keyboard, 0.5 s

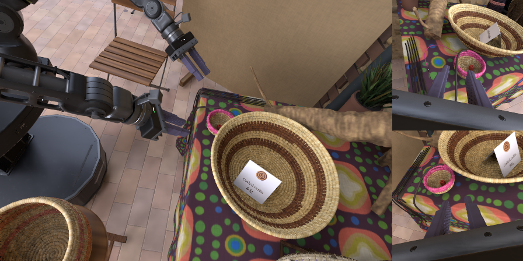R 39 515 356, 73 64 23, 31 0 -95, 28. L 103 512 594, 70 50 -51, -59 0 -81, 32. Camera 659, 13 82 56, 99 -15 0

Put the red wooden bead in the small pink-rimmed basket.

L> a8 r3 w6
